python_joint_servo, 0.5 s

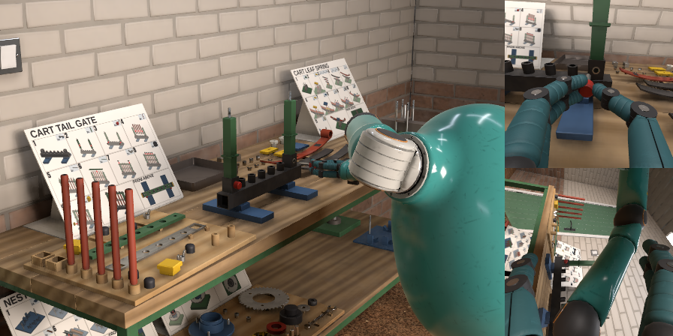R joints 79 95 -122 129 40 65 -9, 287 -174 962, 23 95 21, -24 -15 96, 126, tips 0 -75 146, 12 74 147, -12 74 147. L joints 121 -15 -127 50 -134 89 39, 619 -147 949, 96 29 -3, 29 -96 0, 7, tips 0 12 144, 12 -10 146, -12 -14 146. Torso joints 434. Base. Camera -814 1294 1523, 74 -62 -28, -64 -77 -1
right.servo_j([1.384, 1.663, -2.126, 2.252, 0.706, 1.141, -0.154])
right.gripper.move(0.126)
right.move_thumb(0.000, -0.075, 0.146)
right.move_index(0.012, 0.074, 0.147)
right.move_middle(-0.012, 0.074, 0.147)
left.servo_j([2.118, -0.267, -2.211, 0.865, -2.345, 1.546, 0.678])
left.gripper.move(0.007)
left.move_thumb(0.000, 0.012, 0.144)
left.move_index(0.012, -0.010, 0.146)
left.move_middle(-0.012, -0.014, 0.146)
torso.move(0.434)
base.move(0.000, 0.000, 0.000)

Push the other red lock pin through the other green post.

right.servo_j([1.382, 1.660, -2.126, 2.249, 0.707, 1.143, -0.155])
left.servo_j([2.022, -0.316, -2.207, 0.673, -2.429, 1.487, 0.599])
left.gripper.move(0.000)
left.move_thumb(0.000, -0.009, 0.133)
left.move_index(0.012, 0.006, 0.139)
left.move_middle(-0.012, 0.008, 0.135)
